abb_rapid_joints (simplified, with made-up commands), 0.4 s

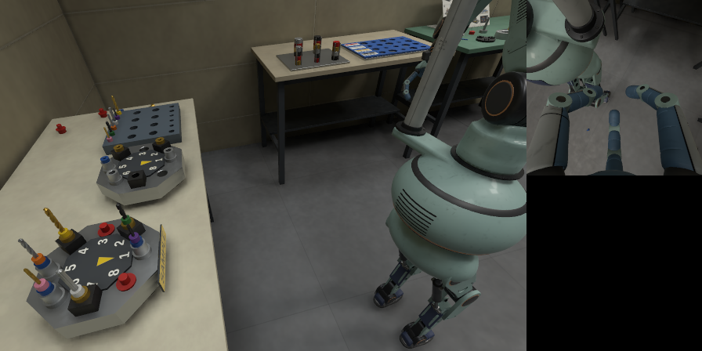R joints -63 28 112 18 72 -24, 48 335 989, -58 -31 -75, 7 90 -42, 40, tips 0 -28 147, 24 14 147, -24 14 146. Torso joints 287. Base. Camera -788 -343 1437, 26 73 -63, 93 -37 -5
MoveAbsJ [-63.3,28.3,111.6,17.8,71.9,-24.0], v10, fine, tool0;
g_MoveTo 39.8;
Set_thumb [0.0,-27.7,146.8];
Set_index [24.1,13.8,146.5];
Set_middle [-24.3,14.3,146.4];
Set_torso [286.9];
Set_base [0.0,0.0,0.0];

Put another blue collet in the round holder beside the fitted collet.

MoveAbsJ [-63.2,27.4,111.2,16.7,72.5,-23.1], v60, fine, tool0;
g_MoveTo 39.6;
Set_index [23.8,13.8,146.5];
Set_middle [-24.3,14.4,146.3];
Set_torso [267.6];
Set_base [0.1,0.0,0.0];
